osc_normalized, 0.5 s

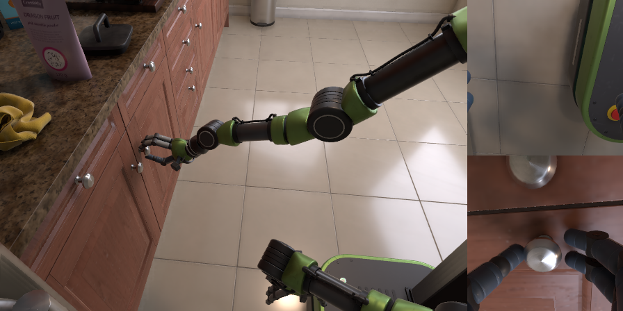R 828 -338 615, 100 0 -9, 9 0 100, 35, tips 0 -27 146, 12 25 147, -12 25 147. L 340 6 429, 0 0 -100, -100 0 0, 126, tips 0 75 145, 12 -74 147, -12 -74 147. Camera 476 321 1316, 8 -69 -72, -99 -11 0

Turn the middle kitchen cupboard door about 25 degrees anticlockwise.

[0.002, -0.001, -0.002, 0.000, 0.000, 0.000, 0.85, 0.000, 0.179, -0.100, 0.000, -0.132, -0.062, 0.000, -0.136, -0.060, 0.000, 0.000, 0.000, 0.000, 0.000, 0.000, -1.00, 0.000, 0.000, 0.000, 0.000, 0.000, 0.000, 0.000, 0.000, 0.000]
